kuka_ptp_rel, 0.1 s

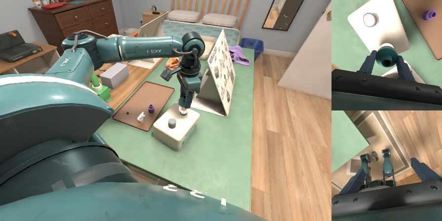R joints 89 48 -56 130 -68 115 -93, 303 -179 317, 0 0 -100, 0 -100 0, 110. L joints 81 61 -81 104 -94 92 10, 449 299 159, -1 0 -100, 55 84 0, 48. Torso joints 408. Base. Head 44 45. Camera 88 56 538, 51 49 -71, 69 -72 0

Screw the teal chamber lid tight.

L: PTP_REL {A1 -0.08, A2 0.02, A3 0.09, A4 0.28, A5 -0.40, A6 0.02, A7 -11.60}
L: GRIP(37.9)
